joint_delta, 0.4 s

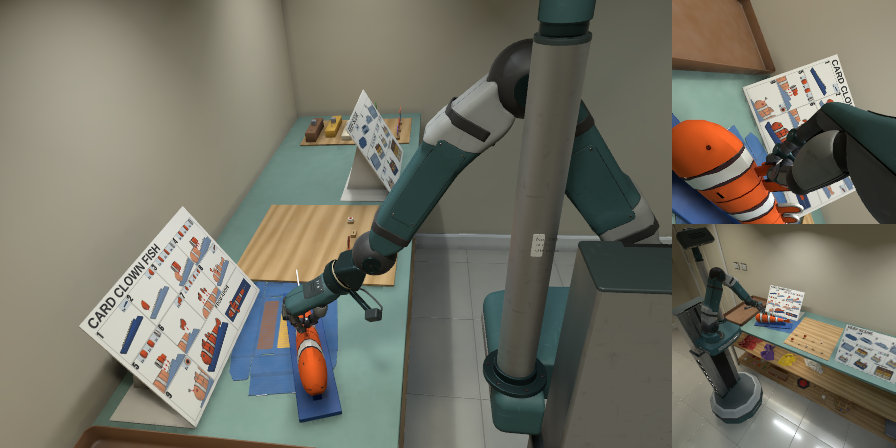R joints -87 25 124 -18 -29, 92 540 980, 30 23 -92, -33 93 13, 0, tips 15 39 124, 24 51 126, 6 52 126. Torso joints 673. Base. Camera -588 296 1637, 83 19 -52, 17 -98 -9

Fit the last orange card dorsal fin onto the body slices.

R500516503478500500t502512496i498493497m499493497 B500500500
